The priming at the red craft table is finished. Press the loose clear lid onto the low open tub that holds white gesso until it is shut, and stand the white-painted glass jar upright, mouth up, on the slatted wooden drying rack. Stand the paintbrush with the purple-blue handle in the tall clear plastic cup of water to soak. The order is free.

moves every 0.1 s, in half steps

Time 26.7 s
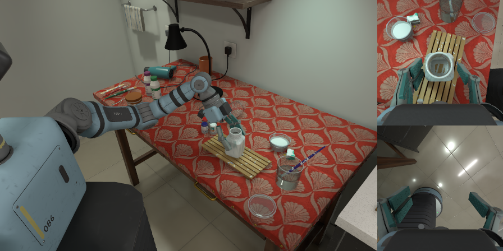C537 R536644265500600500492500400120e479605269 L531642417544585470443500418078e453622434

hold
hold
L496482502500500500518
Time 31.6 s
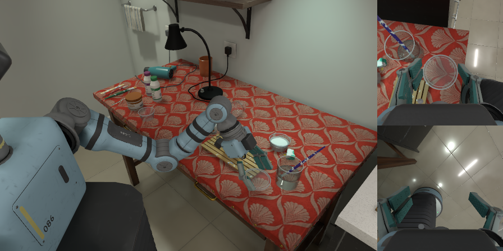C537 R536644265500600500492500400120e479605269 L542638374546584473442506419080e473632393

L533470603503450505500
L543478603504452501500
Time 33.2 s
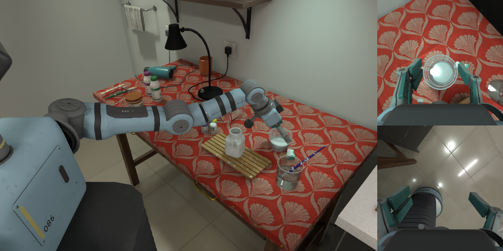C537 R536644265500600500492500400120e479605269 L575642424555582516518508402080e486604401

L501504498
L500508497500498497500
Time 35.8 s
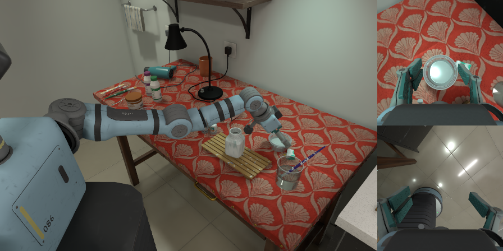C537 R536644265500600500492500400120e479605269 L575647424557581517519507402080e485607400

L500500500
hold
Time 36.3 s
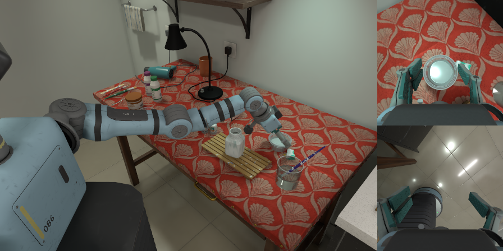C537 R536644265500600500492500400120e479605269 L575647424557581517519508402080e484608400

hold
hold
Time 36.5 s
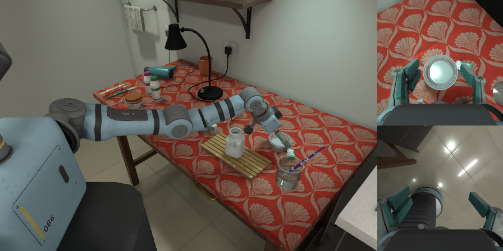C537 R536644265500600500492500400120e479605269 L575647424557581517519508402097e484608400

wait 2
L500500500
hold
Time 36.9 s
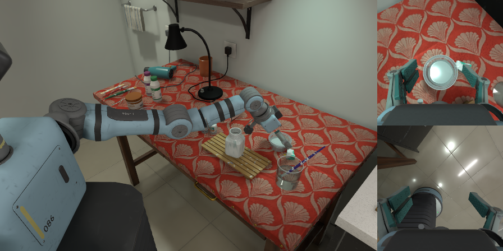C537 R536644265500600500492500400120e479605269 L575647424557581517519507402098e484608400

hold
L496490499
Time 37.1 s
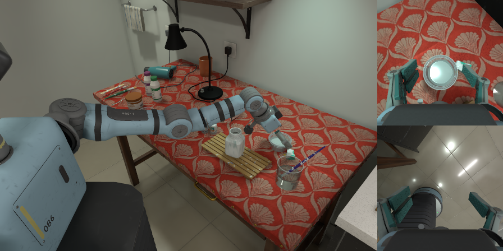C537 R536644265500600500492500400120e479605269 L575647424557581517519507402098e485607400

L492476497499500502500
L490458497
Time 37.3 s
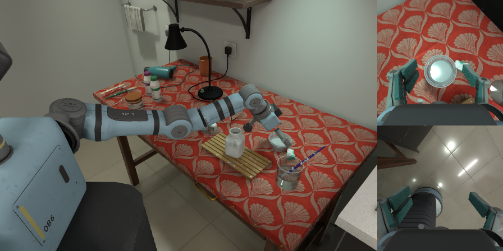C537 R536644265500600500492500400120e479605269 L574644423556581517519507402098e484608401

L490442497
L491434498
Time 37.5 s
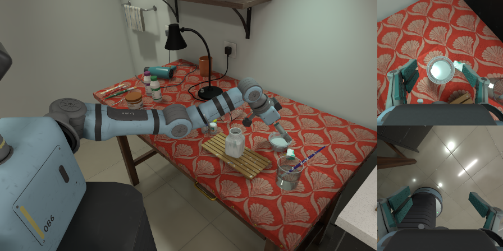C537 R536644265500600500492500400120e479605269 L573637423556581517519507402098e484608401

L494428498
L497430500
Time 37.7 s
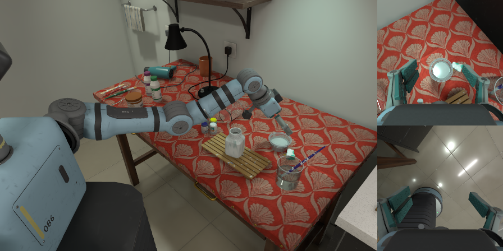C537 R536644265500600500492500400120e479605269 L573629423556581516519507402098e485605401

L499436502
L499450502
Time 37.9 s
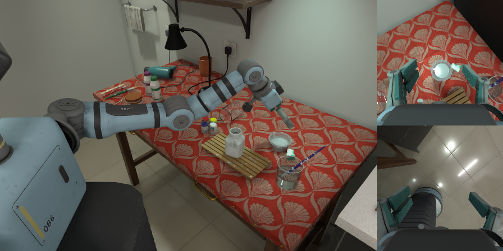C537 R536644265500600500492500400120e479605269 L573622423556581516519507402098e486600401

L498466499
L498484499
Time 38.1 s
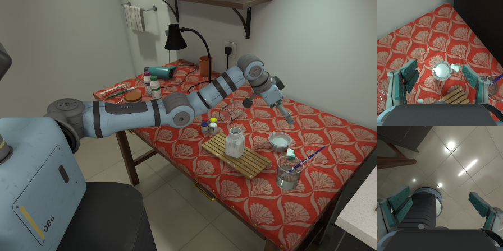C537 R536644265500600500492500400120e479605269 L572620423556581516519507402098e487598401

L500494500
hold
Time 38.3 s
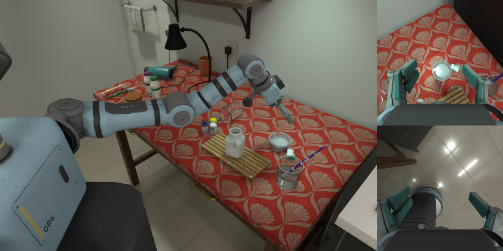C537 R536644265500600500492500400120e479605269 L573619423556581516519507402098e487597401

hold
L500500500
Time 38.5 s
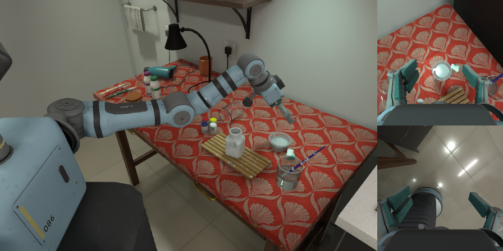C537 R536644265500600500492500400120e479605269 L573619423556581516519507402098e487597401

hold
hold
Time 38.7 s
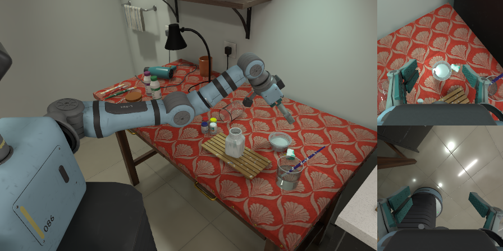C537 R536644265500600500492500400120e479605269 L573619423556581516519507402098e487597401

hold
hold
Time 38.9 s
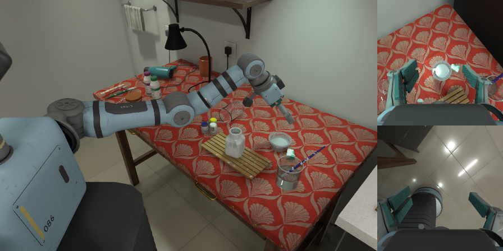C537 R536644265500600500492500400120e479605269 L573619423556581516519507402098e487597401

done
